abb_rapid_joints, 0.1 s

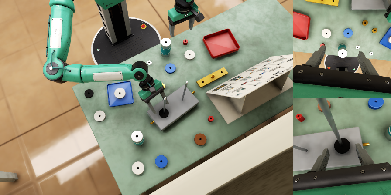R joints 71 36 -77 98 -140 68 -123, 735 -143 82, 67 9 -74, 14 -99 0, 66. L joints 103 29 -80 103 -80 101 -110, 547 79 294, 9 -3 -100, -9 -100 2, 80. Torso joints 505. Base. Camera 1042 -342 1155, -33 15 -93, 51 86 -5
T_ROB_R: MoveAbsJ [71.2,36.1,-77.1,97.9,-139.7,68.2,-122.6], vmax, fine, tool0;
T_ROB_R: g_MoveTo 65.6;
T_ROB_L: MoveAbsJ [103.3,29.3,-79.5,102.5,-79.6,100.8,-109.9], vmax, fine, tool0;
T_ROB_L: g_MoveTo 80.0;
Set_torso [505.2];
Set_base [0.0,0.0,0.0];

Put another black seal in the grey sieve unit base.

T_ROB_R: MoveAbsJ [71.5,40.4,-76.4,104.6,-138.5,70.3,-121.7], vmax, fine, tool0;
T_ROB_L: MoveAbsJ [101.2,34.6,-80.9,109.9,-85.6,94.8,-114.0], vmax, fine, tool0;
Set_base [0.1,0.0,0.0];
